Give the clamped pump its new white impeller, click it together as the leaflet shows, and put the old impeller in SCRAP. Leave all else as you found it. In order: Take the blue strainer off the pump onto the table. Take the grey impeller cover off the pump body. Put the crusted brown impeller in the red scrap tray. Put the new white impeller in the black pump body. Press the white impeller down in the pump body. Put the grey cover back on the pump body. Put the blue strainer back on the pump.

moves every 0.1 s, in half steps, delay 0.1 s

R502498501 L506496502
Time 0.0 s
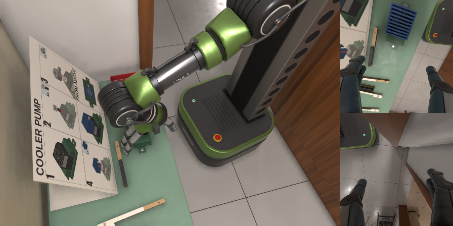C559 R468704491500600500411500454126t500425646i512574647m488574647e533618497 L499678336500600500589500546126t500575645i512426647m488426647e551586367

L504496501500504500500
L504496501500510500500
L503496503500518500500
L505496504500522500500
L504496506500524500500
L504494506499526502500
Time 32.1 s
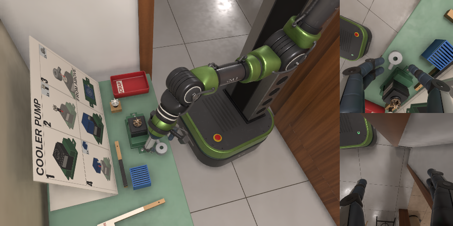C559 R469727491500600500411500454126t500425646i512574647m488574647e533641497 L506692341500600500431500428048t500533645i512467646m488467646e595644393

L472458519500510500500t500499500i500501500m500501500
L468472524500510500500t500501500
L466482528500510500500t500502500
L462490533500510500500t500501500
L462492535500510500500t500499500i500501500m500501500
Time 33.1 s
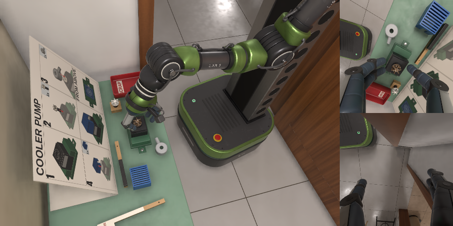C559 R468727491500600500411500454126t500425646i512574647m488574647e533641497 L491684353500600500421500439044t500531645i512470646m488470647e584641393

L491498514
hold
L502498501
hold
hold
hold
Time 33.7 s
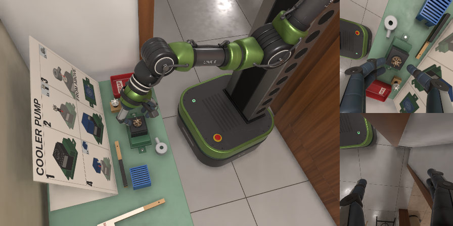C559 R468727491500600500411500454126t500425646i512574647m488574647e533641497 L488684356500600500420500439044t500531645i512470646m488470647e584640394

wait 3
L501504498499490502500
L499510497499482502500t500496500i500503500m500503500
L499516497500478500500t500498500i500502500m500502500
L498518499500480500500t500495499i500504499m500504499
L500518500t500499500i500502500m500502500
L502518501t500495499i500504499m500504499
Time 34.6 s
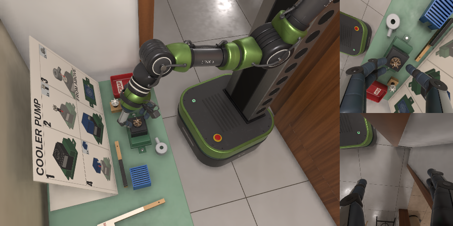C559 R468727491500600500411500454126t500425646i512574647m488574647e533641497 L488686355500600500428500430038t500528645i512473646m488473646e583640394

L502518501500498500500t500501501i500499501m500499501
L502516501t500495499i500504499m500504499
Lt500502501i500499501m500499501
hold
hold
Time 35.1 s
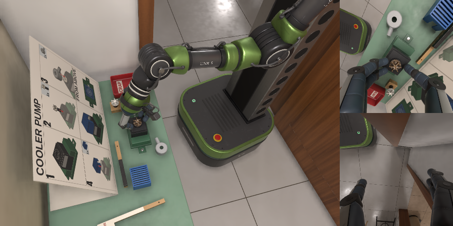C559 R468727491500600500411500454126t500425646i512574647m488574647e533641497 L488690355500600500429500429034t500526645i512475646m488475646e583640394

hold
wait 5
Lt500492500i500508500m500508500
Lt500488500i500513500m500513500
Lt500487500i500513500m500513500
Lt500497499i500503499m500503499
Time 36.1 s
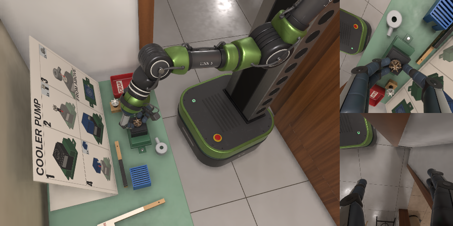C559 R468727491500600500411500454126t500425646i512574647m488574647e533641497 L488690355500600500429500429019t500519646i512482647m488483647e583640394

Lt500493497i500505498m500505498
Lt500488494i500510496m500509496
Lt500485494i500512496m500511496
hold
Li500513495m500511496
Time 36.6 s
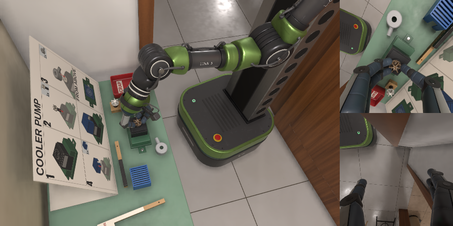C559 R468727491500600500411500454126t500425646i512574647m488574647e533641497 L488690355500600500429500429016t500516644i512482647m488483647e583640394

hold
Lt500491497i500510496m500508497
Lt500492497i500509497
hold
hold
L502494501
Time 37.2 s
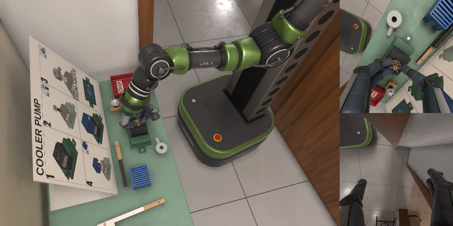C559 R468727491500600500411500454126t500425646i512574647m488574647e533641497 L488690355500600500429500429016t500517645i512483647m488484646e583640394

L502490501
L502486501
L503486499
L504484500
L503482499
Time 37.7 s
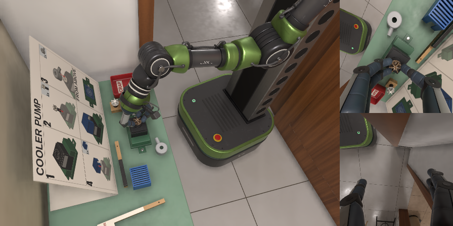C559 R468727491500600500411500454126t500425646i512574647m488574647e533641497 L488688355500600500430500429016t500517645i512483647m488484646e582640394

L502480501
L502480501
L504480501
L502480501
L502480501
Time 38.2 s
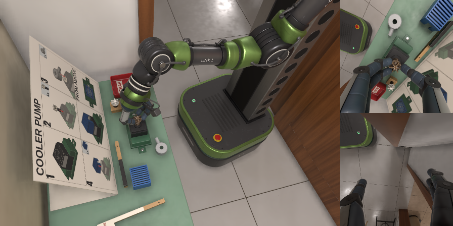C559 R468727491500600500411500454126t500425646i512574647m488574647e533641497 L488683356500600500429500429016t500517645i512483647m488484646e582640394

L502480501
L503480499
L503480499
L501482498
L502484501
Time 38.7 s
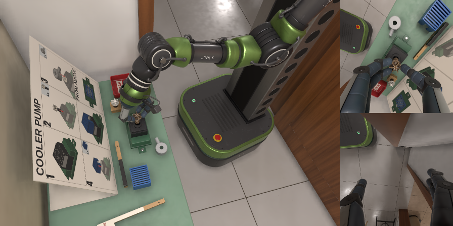C559 R468727491500600500411500454126t500425646i512574647m488574647e533641497 L488680355500600500429500429016t500517645i512483647m488484646e582640394

L502486501
L502486501
L502490501
hold
hold
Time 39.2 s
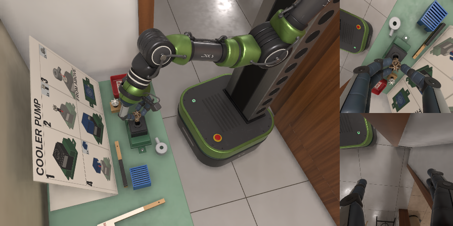C559 R468727491500600500411500454126t500425646i512574647m488574647e533641497 L488678356500600500429500429016t500517645i512483647m488484646e581639394

hold
L500500513500504500500
L497500526500508500500
L494500540500512500500
L493500547500512500500
L494500551500514500500
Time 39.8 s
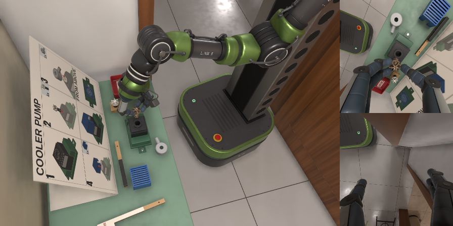C559 R468727491500600500411500454126t500425646i512574647m488574647e533641497 L487678361500600500426500433016t500517645i512483647m488484646e581640395

L493502555500514500500
L494502557500516500500
L493504559502516501500
L493502559502518501500
L491504560501518503500
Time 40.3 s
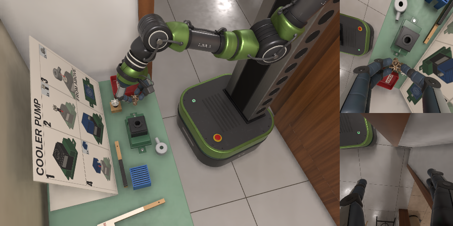C559 R468727491500600500411500454126t500425646i512574647m488574647e533641497 L485679373500600500418500442016t500517645i512483647m488484646e582640399

L490504562499518502500
L488508566500518500500
L490512569500520500500
L491516571502522501500
L491522571502522501500
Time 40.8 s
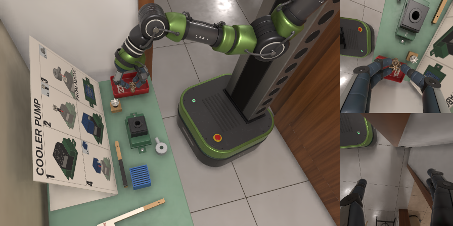C559 R468727491500600500411500454126t500425646i512574647m488574647e533641497 L482681389500600500410500456016t500517645i512483647m488484646e583641402

L493524566502520501500
L494526557500516500500
L494528545500512500500
L496534533
L496538522
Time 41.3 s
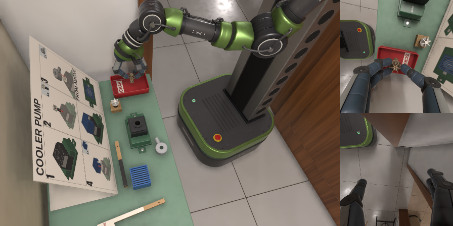C559 R468727491500600500411500454126t500425646i512574647m488574647e533641497 L480687399500600500406500465016t500517645i512483647m488484646e582641405

L500544513
L501548509
L502546505i500510496
L502540501
L501526498
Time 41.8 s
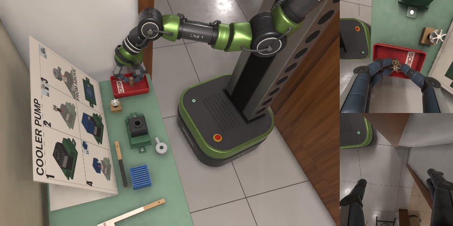C559 R468727491500600500411500454126t500425646i512574647m488574647e533641497 L480697402500600500406500465016t500517645i512483646m488484646e583641406

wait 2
Lt500490497i500510497
Lt500488496i500511496m500509497
Lt500491497i500509497m500507498
Lt500497499i500503499m500503499
Lt500501500i500499500m500499500
Lt500502500i500498500m500498500
Lt500503500i500497500m500497500
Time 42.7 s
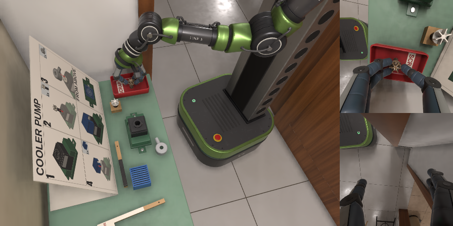C559 R468727491500600500411500454126t500425646i512574647m488574647e533641497 L479698401500600500406500465019t500519645i512482646m488483646e582641406

Lt500504500i500496500m500496500
Lt500511500i500490500m500488500
Lt500509500m500490500
hold
hold
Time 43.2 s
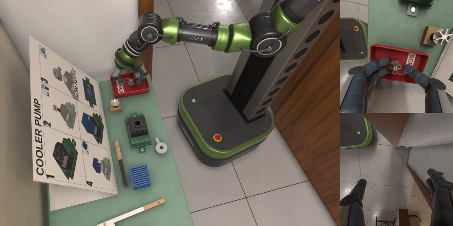C559 R468727491500600500411500454126t500425646i512574647m488574647e533641497 L479699401500600500406500465039t500529645i512473646m488473646e582641406

hold
hold
L503484499
L503470499
L503462499
L501464498
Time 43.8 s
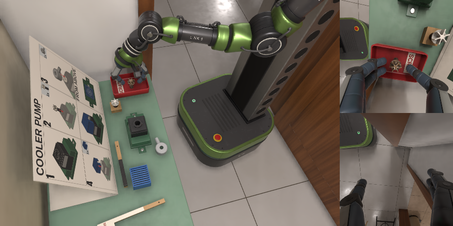C559 R468727491500600500411500454126t500425646i512574647m488574647e533641497 L479696401500600500406500465041t500530645i512471646m488471646e583641406

L494472487500496500500
L488478474500490500500
L479484458500484500500
L475488446500478500500
L472492443500476500500
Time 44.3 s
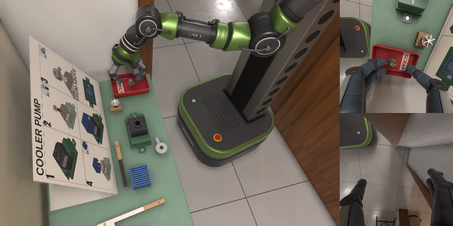C559 R468727491500600500411500454126t500425646i512574647m488574647e533641497 L477691397500600500409500459041t500530645i512471646m488471646e579639404

L476496444499474502500
L476500449499472502500
L479502452499472502500
L480502456500472500500
L483504460498472499500
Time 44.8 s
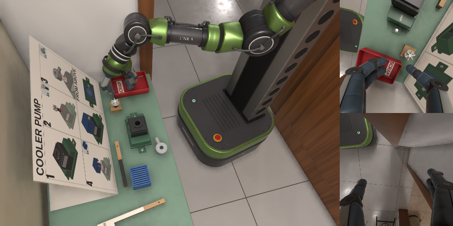C559 R468727491500600500411500454126t500425646i512574647m488574647e533641497 L471691384500600501420500440041t500530645i512471646m488471646e571635401

L483506464498474499500
L486506467500478500500
L493504478499484502500
L498500489499492502500
hold
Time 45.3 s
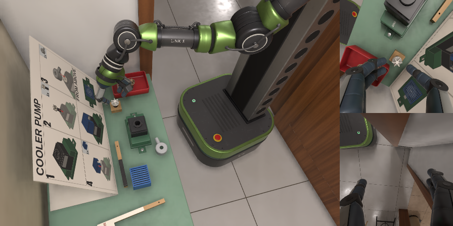C559 R468727491500600500411500454126t500425646i512574647m488574647e533641497 L468692378500600500429500429041t500530645i512471646m488471646e567632400

hold
hold
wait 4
L502502501t500501500
L500508500t500497500i500502500m500502500
L501514498t500499500
